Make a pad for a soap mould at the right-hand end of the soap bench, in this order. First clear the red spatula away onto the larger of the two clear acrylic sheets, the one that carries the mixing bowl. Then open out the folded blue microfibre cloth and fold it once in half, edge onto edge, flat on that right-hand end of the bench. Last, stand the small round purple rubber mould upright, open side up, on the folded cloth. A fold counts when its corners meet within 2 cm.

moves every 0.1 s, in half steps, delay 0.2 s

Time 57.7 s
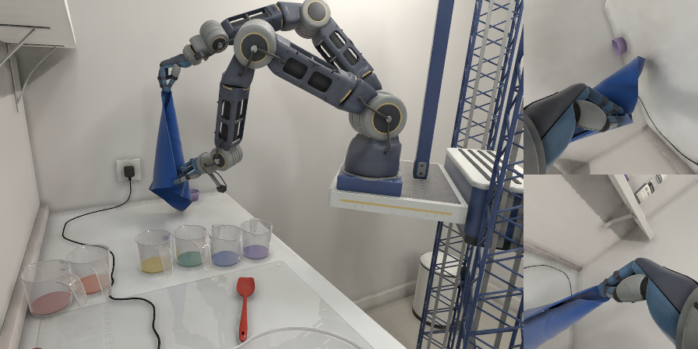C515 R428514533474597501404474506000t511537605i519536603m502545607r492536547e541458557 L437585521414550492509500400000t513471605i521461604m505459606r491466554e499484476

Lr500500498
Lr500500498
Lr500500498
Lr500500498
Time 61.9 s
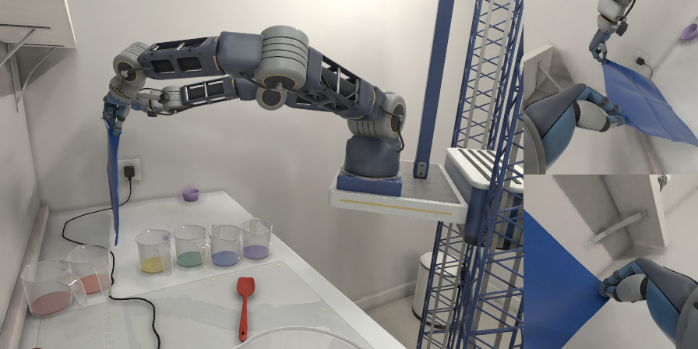C515 R379538537430571492430429492000t512537604i519537604m504545607r492536547e510515543 L409538477471596505554520418000t513471605i521462604m507458606r491464547e512495430

R504498502
hold
hold
hold
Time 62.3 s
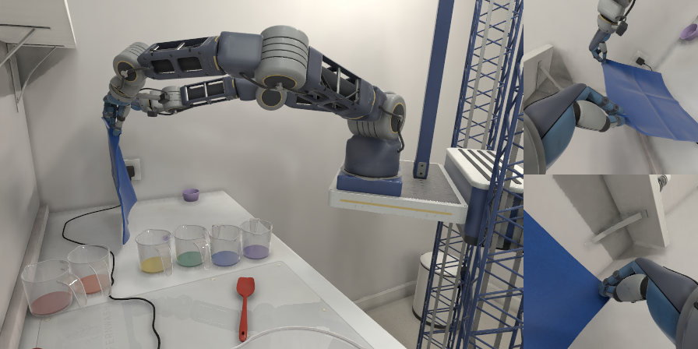C515 R379538537430571492430429492000t512537604i519537604m504545607r492536547e510515543 L409538477471596505554520418000t513471605i521462604m507458606r491464547e512495430

hold
hold
hold
hold
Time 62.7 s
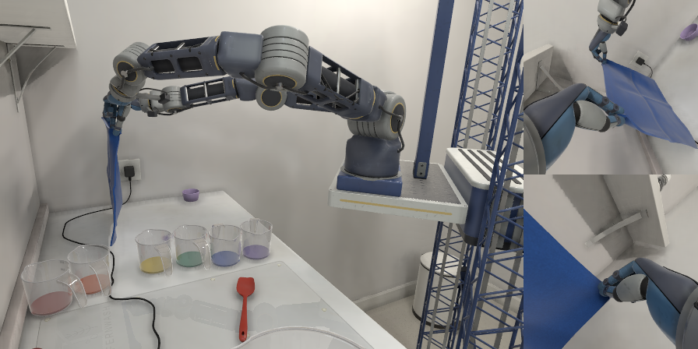C515 R379538537430571492430429492000t512537604i519537604m504545607r492536547e510515543 L409538477471596505554520418000t513471605i521462604m507458606r491464547e512495430

hold
hold
hold
hold
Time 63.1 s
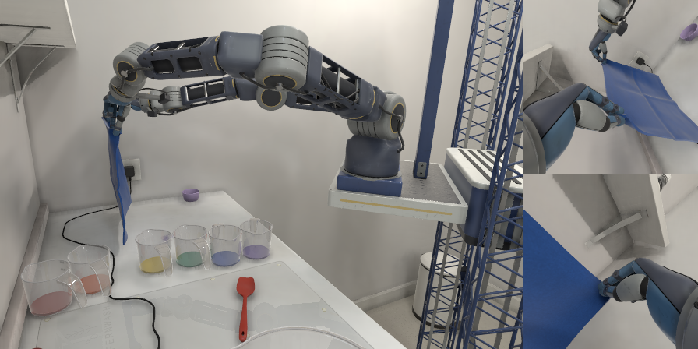C515 R379538537430571492430429492000t512537604i519537604m504545607r492536547e510515543 L409538477471596505554520418000t513471605i521462604m507458606r491464547e512495430

hold
hold
hold
hold
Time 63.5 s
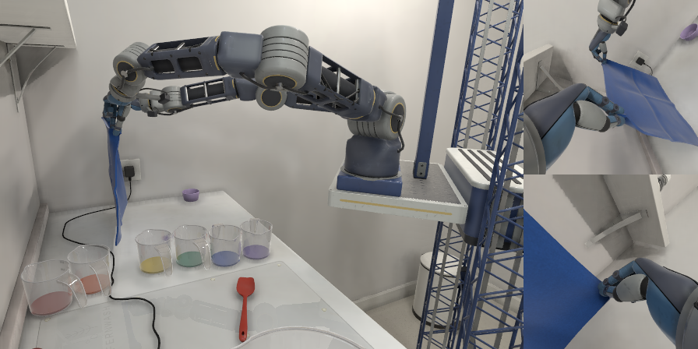C515 R379538537430571492430429492000t512537604i519537604m504545607r492536547e510515543 L409538477471596505554520418000t513471605i521462604m507458606r491464547e512495430

hold
hold
hold
hold
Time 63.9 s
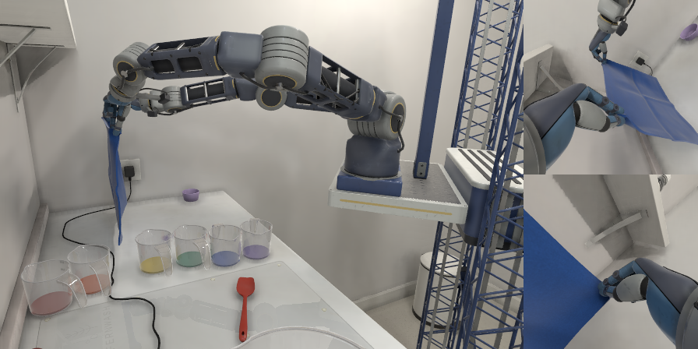C515 R379538537430571492430429492000t512537604i519537604m504545607r492536547e510515543 L409538477471596505554520418000t513471605i521462604m507458606r491464547e512495430

hold
hold
hold
hold
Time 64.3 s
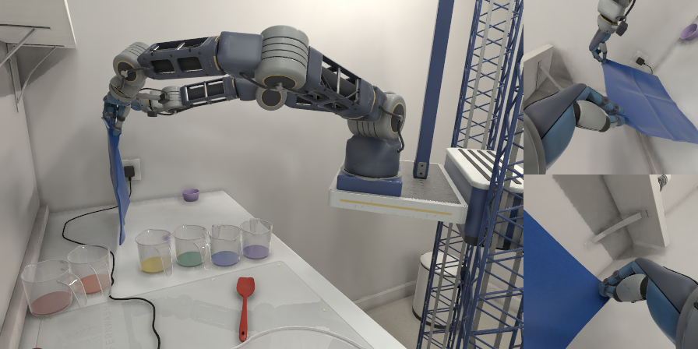C515 R379538537430571492430429492000t512537604i519537604m504546607r492536547e510515543 L409538477471596505554520418000t513471605i521462604m507458606r491464547e512495430

hold
hold
hold
hold
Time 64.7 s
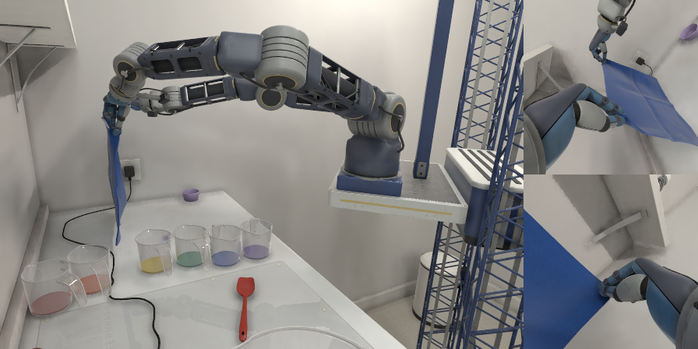C515 R379538537430571492430429492000t512537604i519537604m504546607r492536547e510515543 L409538477471596505554520418000t513471605i521462604m507458606r491464547e512495430

hold
hold
hold
R506500501 L504500502
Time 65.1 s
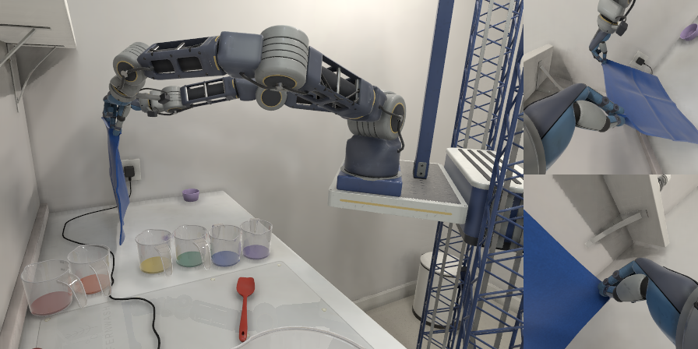C515 R379538537430571492430429492000t512537604i519537604m504546607r492536547e510515543 L409538477471596505554520418000t513471605i521462604m507458606r491464547e512495430

R511518504502496499500 L508518504
R518540509502494496500 L516540507
R527560514501492492500 L529560513499500498500e508518481
R538570518503490487500 L537572516499498498500
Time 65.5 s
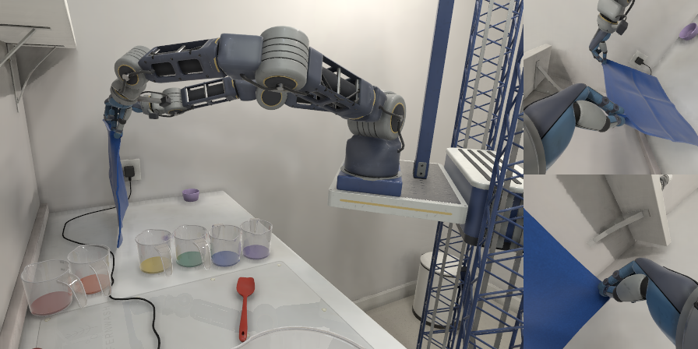C515 R380543538431572491429430490000t512537604i519537604m504545607r492536547e511514542 L410543478471596505554520418000t513471605i521462604m507458606r491464547e513496429

R545574523503494482500 L546574522496498498500
R549572525502498477500 L553572524493498495500
R556568527504500476500 L557568528492498494500
R560564529504502479500 L561566530493498495500
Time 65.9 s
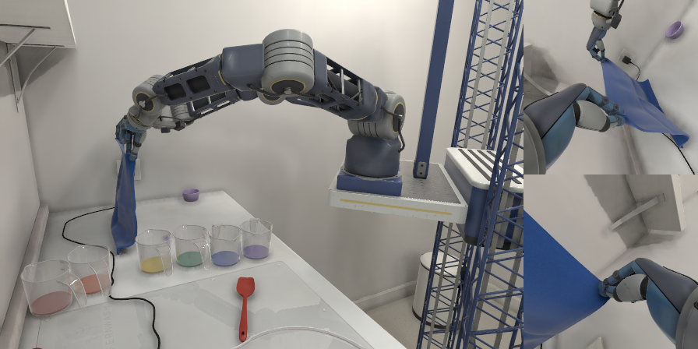C515 R389560542441580489421440486000t513537604i519537604m504545607r492536547e511509541 L419560482473596501555517418000t513471605i521462604m507458606r491464547e515496426

R561564530503502482500 L562564529492496496500
R562562532503504485500 L564562531491496495500
R563560533503504485500 L563560533489496493500
R565558532503504485500 L565560532491496495500
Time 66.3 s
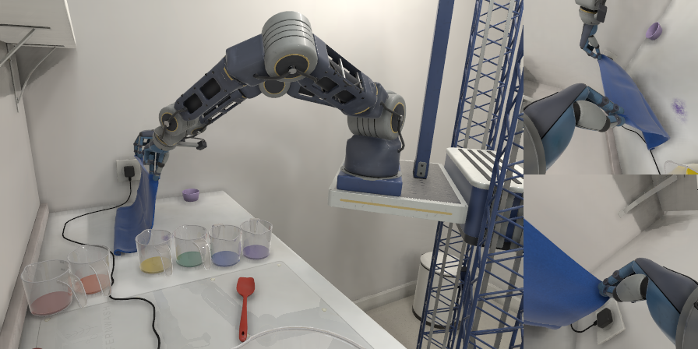C515 R402574549452588492414452486000t513537604i519537604m504545607r492536547e513504539 L432574488477597495557510419000t513471605i521462604m507458606r491464547e515486434

R565560532503504485500 L568558532491496495500
R565560532501504486500e501498504 L567558531491496495500
R565560535501504486500e501500507 L567556531491496495500
R565558535503506485500e498504507 L568556530491494495500
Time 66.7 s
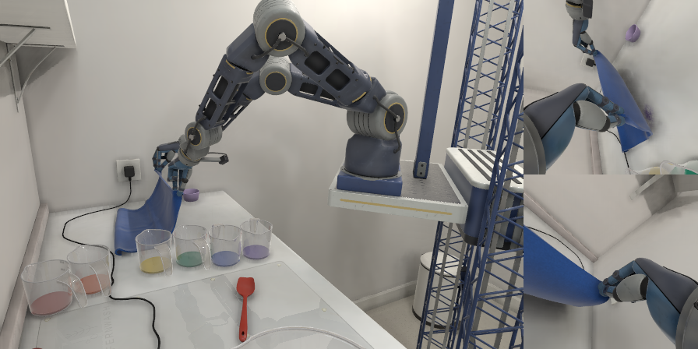C515 R416588556462592495408462488000t513537604i519537604m504545607r492536547e513502538 L446588495481597488560502420000t513471605i521462604m507458606r491464547e509476455

R568556535503506485500 L568554530489494496500
R569554537501504486500 L569554531489496496500
R570552538500504484500 L572552531492496496500
R570550538502506483500 L575550532493498498500
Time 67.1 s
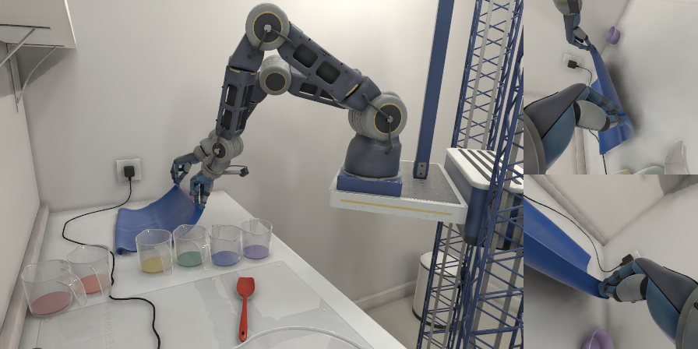C515 R430600563472596497405472491000t513537604i519537604m504545607r492536547e513503539 L461601502484597480563494422000t513471605i521462604m507458606r491464547e504476477

R570546538502506483500 L578546532493498498500
R571544540502506483500 L578544532493496498500
R571540540502506483500 L577542530494496499500
R566536536501504486500 L572540529494498499500
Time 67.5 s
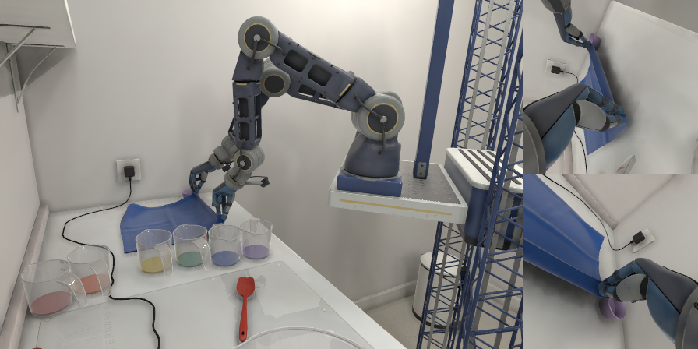C515 R448613572485599499401485495000t513537604i519538604m504545607r492536547e513504541 L479612510486596475564489424000t512471605i521462604m507457607r491464547e500482493

R551528531501504489500 L557530523496498498500
R535520523501504492500 L540520514497498497500
R517510512 L521510506
hold
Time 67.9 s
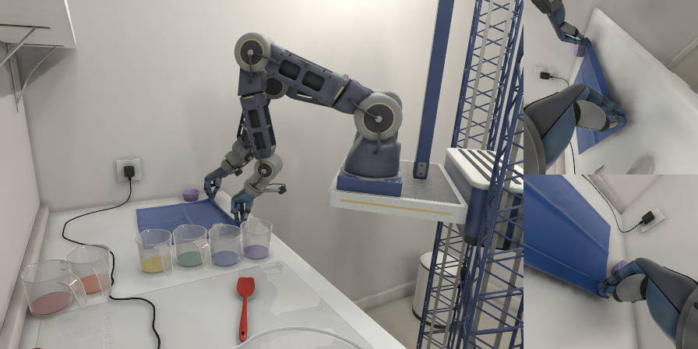C515 R458618577493600499400493498000t513537604i520538604m504546608r492536547e512506543 L489618514487595472565487425000t512470605i521462604m507457607r491464547e498489504

L504500499
hold
R501496504t500507496i500504501m500500498
Rt499495499m500504500
Ri500504501m500504500
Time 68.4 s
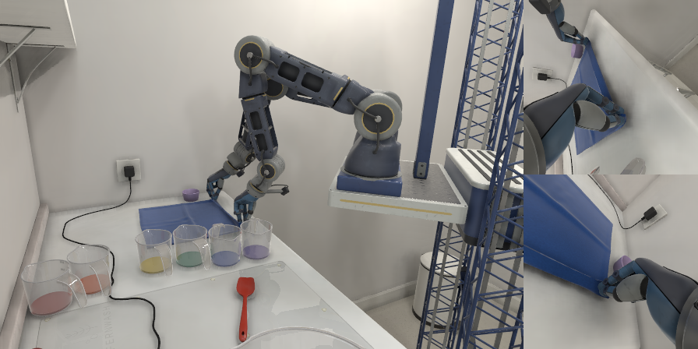C515 R458619577493600499400493498000t513537604i520540605m504548608r492536547e512506543 L490618514487595472565487425000t512470605i521462604m507457607r491464547e498489504

Rt499491501i501509503m500504500
Rt500489501i501509503m500504500
Rt499488501i500509503m500504500
Rt499489500i500509502m500504499
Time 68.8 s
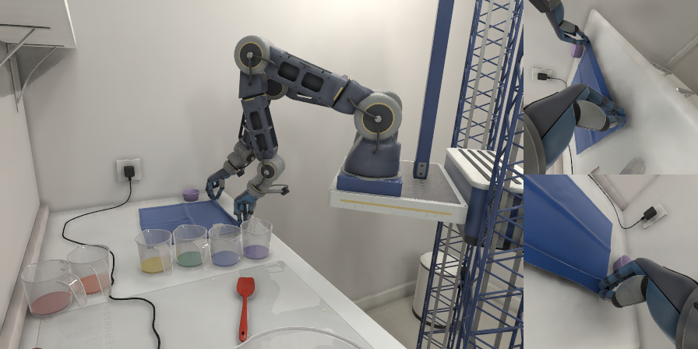C515 R458619577493600499400493498008t511529604i520545606m504554608r492536547e512506543 L490618514487595472565487425000t512470605i521462604m507457607r491464547e498489504

Rt499493500i499507501m500504499
Ri499506501m500504499
Ri498508501m500504499
R500498497i498510501m500503499
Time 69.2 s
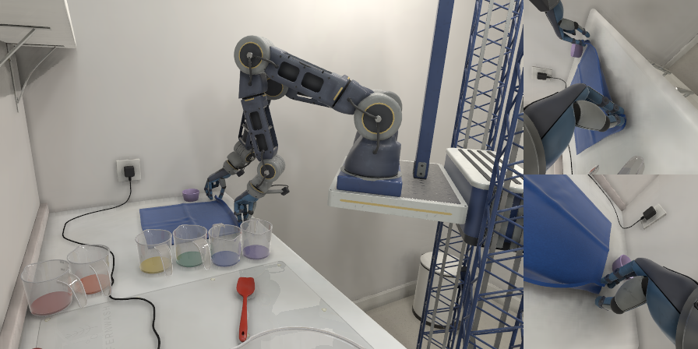C515 R458618578493600500400493498025t510519604i519553608m503559608r492536547e512506544 L490618514488595472565487425000t512470605i521462604m507458606r491464547e498490504

Rm500501499
Ri499507500m500500499
Ri499506500m500499499
Ri499506500 Lt503475490i495509496
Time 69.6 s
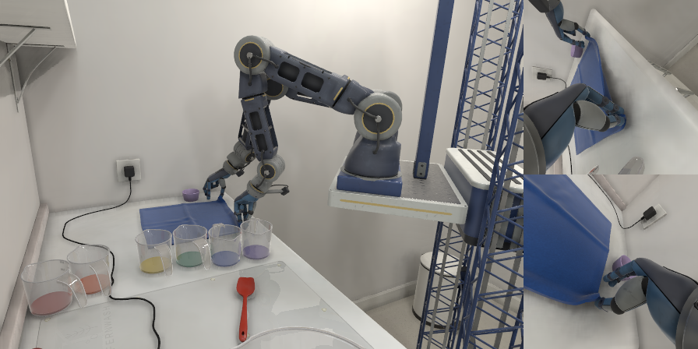C515 R458618577493600500400493498032t510518604i517563609m503561606r492536547e512506544 L490618514488595472565487425000t512470605i521462604m507458606r491464547e498490504

Ri500506500 Lt502483493i497503498m498506495r500501502
Ri500506500 Lt501498498i500491501m499493498r500502505
Ri500506500 Lt501509499i501482501m499484499r500501505
Ri500507499 Lt501511500i500483501m499484500r500502506
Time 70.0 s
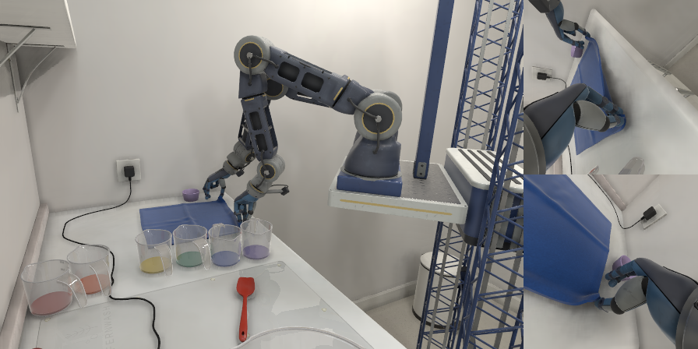C515 R458618577493600500400493498035t510518604i517571608m503561606r492536547e512506543 L490618514488595472565487425002t512470604i520457605m506454605r491465550e498490504

Ri500507499 Lt501511500i499485499r500501504
Lt500505500i500493499m499496500r500501503
Ri500506499 Li500498500
Ri501506499
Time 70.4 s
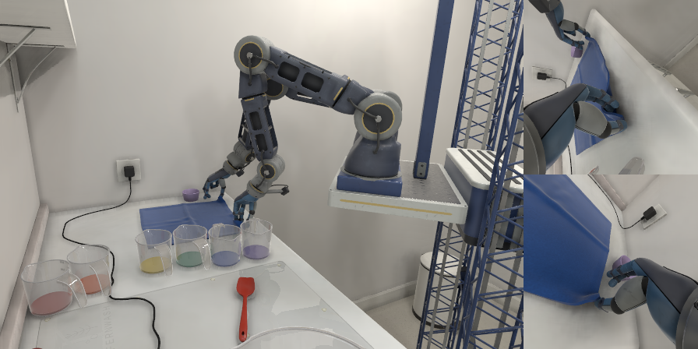C515 R458618577493600500400493498039t510518604i517578607m503561606r492536547e512506543 L490618514488595472565487425028t513481604i520441605m505440605r491467555e498490504

Ri501506499
Ri501506499
Ri500506498
R504498502i500506498 L504496499500498500500
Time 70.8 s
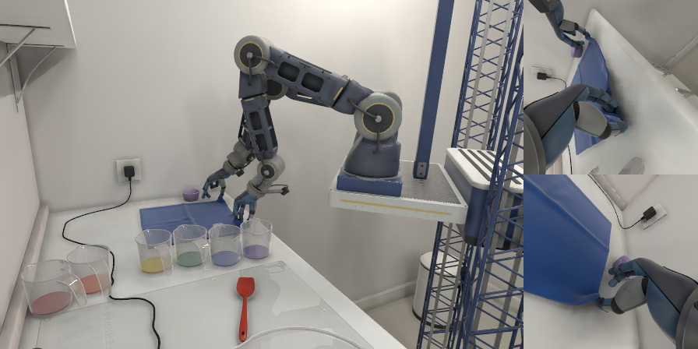C515 R458618577493600500400493498042t510518604i518585606m503561606r492536547e512506543 L490618514488595472565487425028t512481604i520441606m505441605r491467555e498490504

R509490511 L513488500506490498500
R512482518i500505498 L521482501513482494500
R511482514500500497500i500503499 L517482499515476496500
R508486506 L509484498513472500500
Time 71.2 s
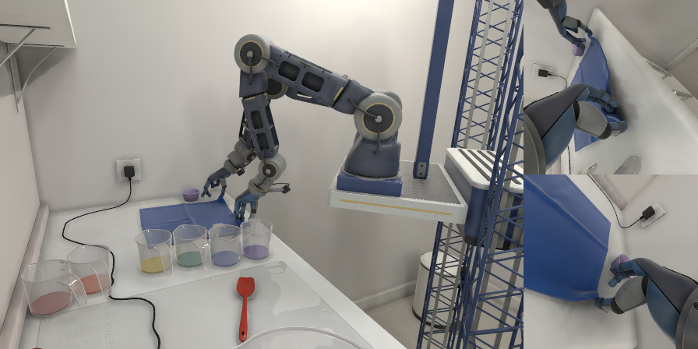C515 R459617580493600500400493498044t510518604i518589604m503561606r492536547e512505545 L492616514492597476570489430028t512481604i520441606m505441605r491467555e498488502

R503486500500500497500e503486510 L502486499513470500500
R502488499 L500488497513470500500
R500488497500500497500 L499488498511470501500
R500486497500500497500 L499488498510470500500
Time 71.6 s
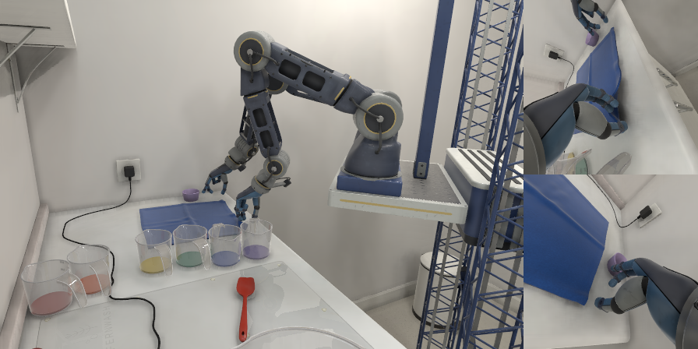C515 R460614580495600500400495498045t510518604i518591603m503561606r492536547e513501546 L493613514497599486586495448028t512481604i520441606m505441605r491467555e498487498

R500486497500500497500 L499486498510470500500e500496484
R502488496500500497500 L499486498511470501500
R499488496500500497500 L500486500511470501500
R500486497499500496500 L499486498511470501500
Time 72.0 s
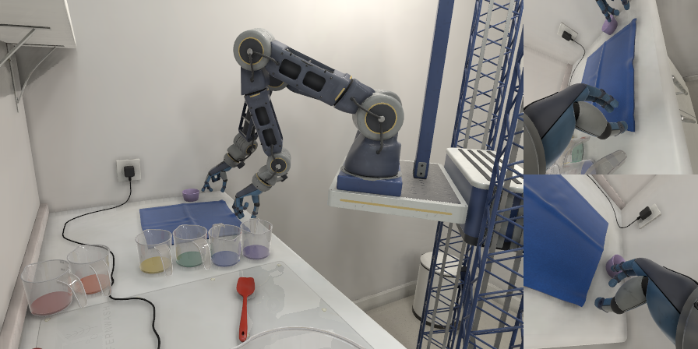C515 R460611580498600500400498498045t510518604i518591603m503561606r492536547e514499546 L492611514499600493595499469028t512481604i520441606m505441605r491467555e498486495

R500488497 L499488498510474500500
R500490497500500497500 L500492500507478499500
hold
L502498499501498502500
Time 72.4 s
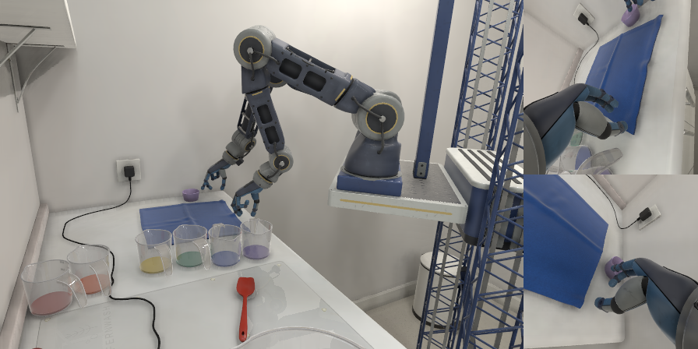C515 R459610579500600500400500498045t510518604i518591603m503561606r492536547e515496547 L492609514500600499599500486028t512481604i520441606m505441605r491467555e499485494

L502498499
hold
Rt503502500i502493502m502498500r500498509 L503498500
Ri502486502
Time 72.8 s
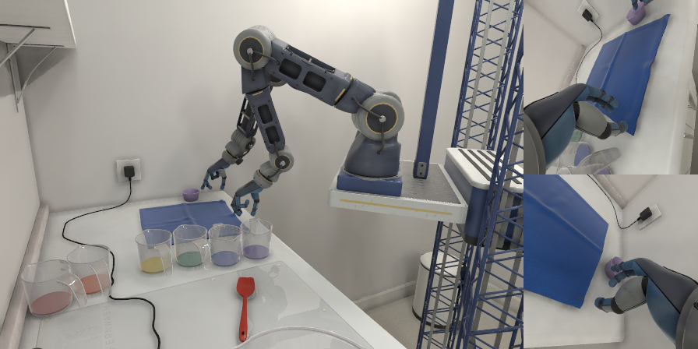C515 R459609579500600500400500498045t510518604i518591604m504561606r492536547e515496547 L492609514500600500599500487028t512481604i520441606m505441605r491467555e498485494

Ri502486501
Ri501489500r500500502
Ri500489500
Ri500488500
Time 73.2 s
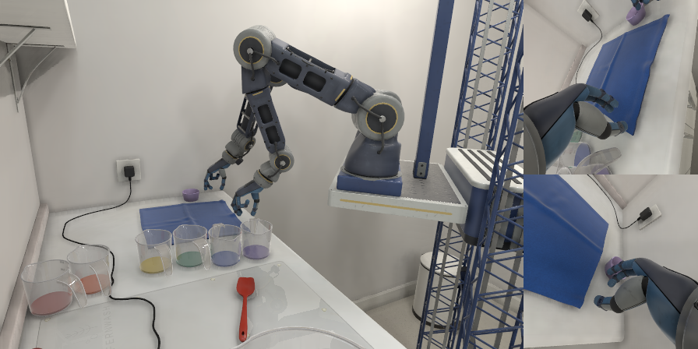C515 R459609579500600500400500498034t512520604i520574605m505559606r492534556e515496547 L492609514500600500599500487028t512481604i520441606m505441605r491467555e498485494

Rt500498500i500489500
Rt500501500i500501500m500499500
Rt501509498i499500499m500496498r500500499 L502500499500498500500
R506506495t500501500i500497500m500499500r500499500 L500508497500496500500
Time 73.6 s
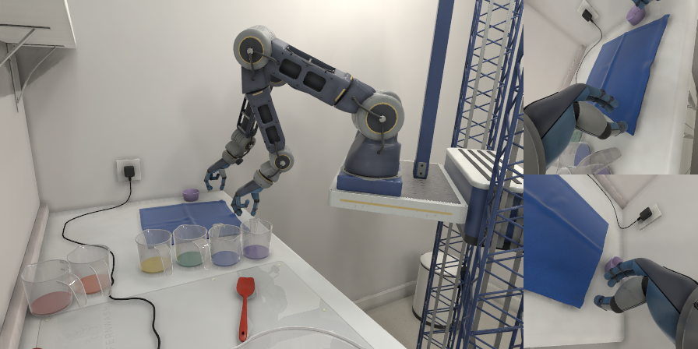C515 R459609579500600500400500498030t512519604i520564606m505559606r492534556e515496547 L492609514500600500599500487028t512481604i520441606m505441605r491467555e498485494

R512514490t501505499i500492499m500497499r500500499 L499516496500494500500
R514516489t500495501i500495500m500503501r500500501 L498518491500492500500
R514516489 L498518491500492500500
R514516489 L499518493500494500500
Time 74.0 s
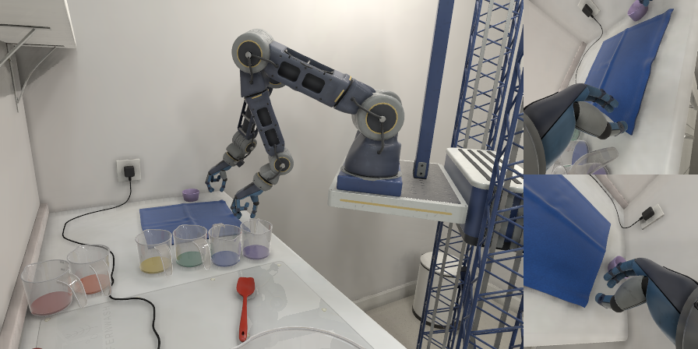C515 R461613577500600500400500498023t513522604i520559605m505557605r492534555e514498545 L491612513500600500600500492028t512481604i520441606m505441605r491467555e497488494

R512516490 L498520494500494500500
R511518491 L498520494500494500500
R509518492 L501518494500494500500
R506518495 L500518497
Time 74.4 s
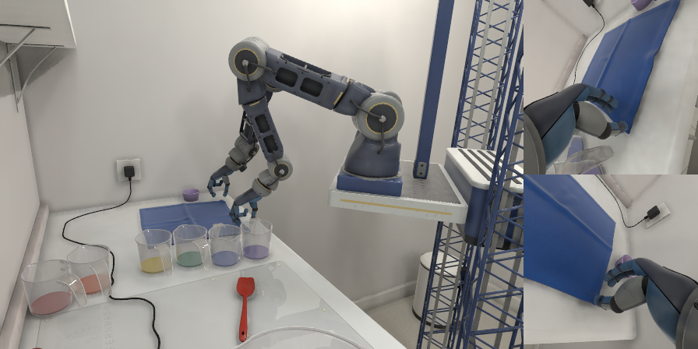C515 R463617575500600500400500498027t513519605i520559605m505559605r492534556e513501542 L490617512500600500600500497028t512481604i520441606m505441605r491467555e495493494

R504518499 L502516499
R503518500 L503516500
R503516500 L503514500
R503510500 L502510499
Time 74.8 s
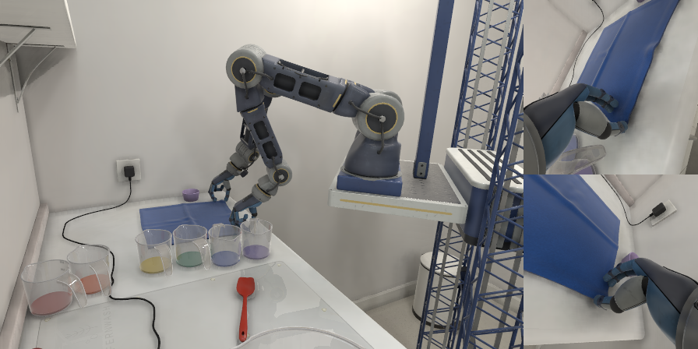C515 R464621575500600500400500498027t513519605i520559605m505559605r492534556e512505542 L490621512500600500600500498028t512481604i520441606m505441605r491467555e493498494

hold
Li500499500
Lt501499500
R504504499t500505500i500497501m500496501 Lt500495500i500505500m500504501
Rm500496500 Li500504500
Rt500505500i500496500m500495500 Lt500495500i500505500m500504500
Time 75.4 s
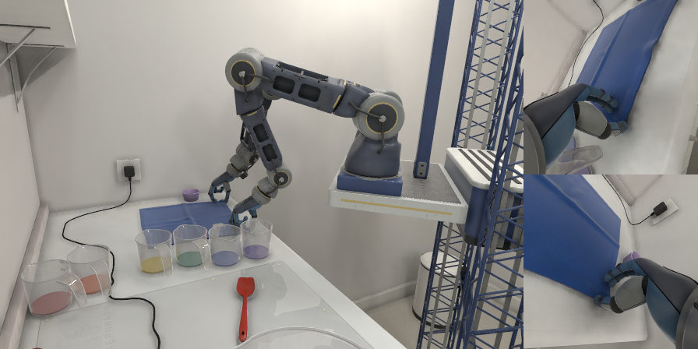C515 R464621575499600500400499498024t513521605i520558605m505557605r492534556e512506541 L490621512500600500600500498023t512479604i520443605m505443605r491467555e493499494

Rt500505500i500494500m500495500 Lt500496500i500505500m500505500
Rt500504500i500494500m500495500 Lt500496500i500505500
Rt500505500i500495500m500495500 Lt500496500i500505500m500504500
Rt500505500i500494500m500495500 Lt500496500i500505500m500504500
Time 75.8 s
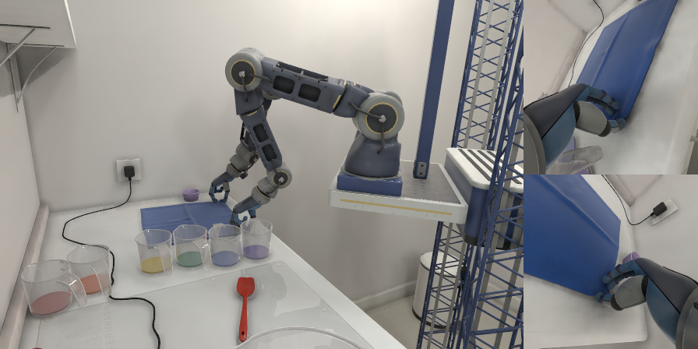C515 R463621575499600500400499498014t513526605i520553606m505552605r492534556e512506541 L490621512500600500600500498014t512475604i520448605m505448605r491467555e493499494

Rt500505500i500494500m500495500 Lt500496500i500505500m500504500
Rt500505500i500494500m500495500 Lt500495500i500505500m500504501
Rt500506500i500494500m500495500 Lt500495500i500506500m500504501
Rt500506499i500493499m500495500 Lt500495500i500506499m500504500
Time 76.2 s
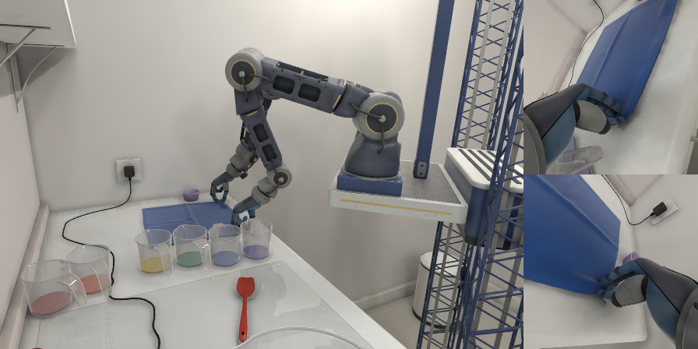C515 R463621575499600500400499498003t513530605i520546606m506546605r492534556e512506541 L490621512500600500600500498005t512471605i520454606m505453605r491467555e493499494

Rt500508499i500493498m500494500 L506504501t500494500i500507499m500505500
Rt500504499i500497499m500494500 Lt500493499m500505500
Rt500510497i498494498m499496498r500500499 Lt500497499m500503500
Rt501519493i497490496m499493495r500500497 Lt501487496i498504498m500505497
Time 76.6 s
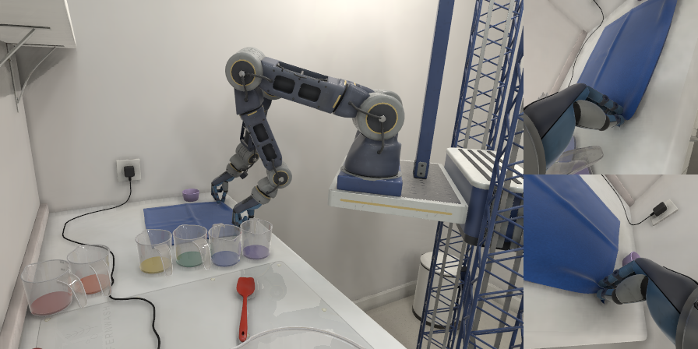C515 R463621575500600500400500498000t513530606i521543606m506543606r492534556e512506541 L490621512500600500600500498000t512469606i521460605m505455606r491467555e493499494

Rt502527489i496487495m498490494 Lt502479492i497506497m499509495r500500498
Rt503528488i495487494m498489494 Lt503473489i497508497m499512494
Ri494489495r500500498 Lm499512494r500500497
Rr500500498
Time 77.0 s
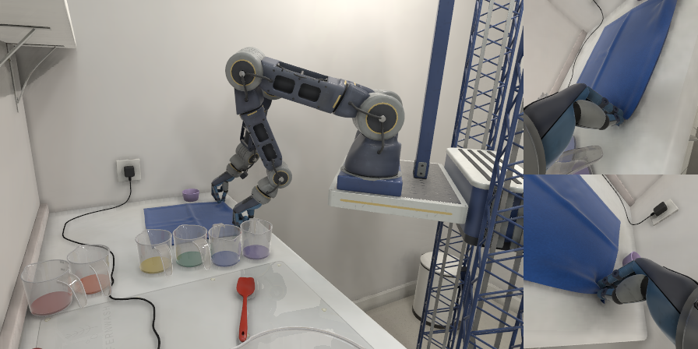C515 R464621575500600500400500498000t512532606i522540605m505543605r492534553e512506541 L490621512500600500600500498000t511467605i518464603m504456605r491467554e493499494

Rr500500498 Li500508496r500500498
Rr500500498 Lr500500498
R503504500r500500498 L502502499r500500498
R500490497r500500498 L499488498r500500498
R496476495r500501498 L495474497r500499498
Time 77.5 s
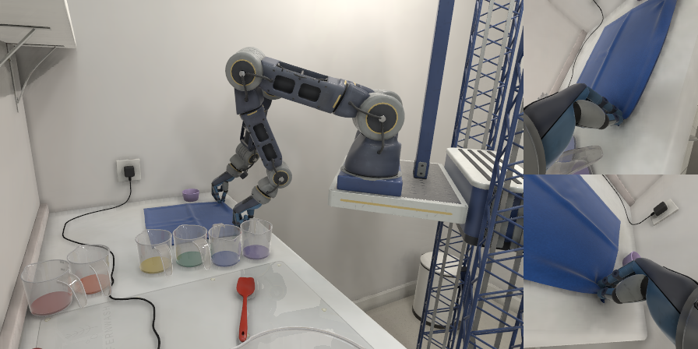C515 R464621575500600500400500498000t513532606i522541605m507543605r492534550e512506542 L490621512500600500600500498000t511467605i517464603m506456606r491467551e493498494

R491464495r500501498 L491464495r500499498e513462484
R485456494 L486458493
R476450489r500501499e512460508 L477452488r500499499
R467446485e513458513 L467446485r500499499
